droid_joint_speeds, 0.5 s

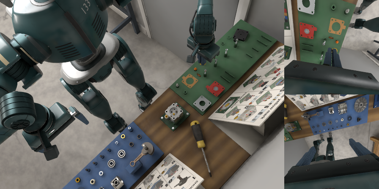R joints 95 57 -65 121 -71 113 -111, 348 -229 298, 0 0 -100, 0 -100 0, 110. L joints 73 69 -84 119 -100 85 -39, 380 292 79, 0 0 -100, -100 0 0, 4. Torso joints 480. Base. Camera 692 -94 888, -42 14 -89, 66 72 -20

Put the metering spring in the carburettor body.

[0.00, 0.00, 0.00, 0.00, 0.00, 0.00, 0.00, 0.00, 0.14, -0.77, -0.01, -0.22, 0.03, 0.20, 0.53, 1.00, 0.001, 0.000, 0.000, 0.000]
